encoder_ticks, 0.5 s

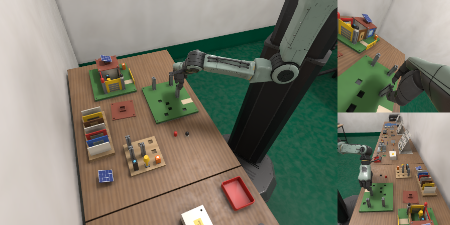R joints 59 -6 103 -35 -80 68, 199 -405 907, 0 -3 -100, -58 -82 3, 15, tips 19 32 149, 20 81 150, 8 52 88, -13 49 79. Torso joints 828. Base. Camera 914 95 1675, -52 -41 -75, -63 78 1
2714,1975,3215,1648,1139,2824,15,19,32,149,20,81,150,8,52,88,-13,49,79,828,0,0,2048

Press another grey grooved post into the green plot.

2645,2000,3272,1667,1083,2750,15,19,32,149,20,80,150,8,52,89,-13,49,79,828,0,0,2048
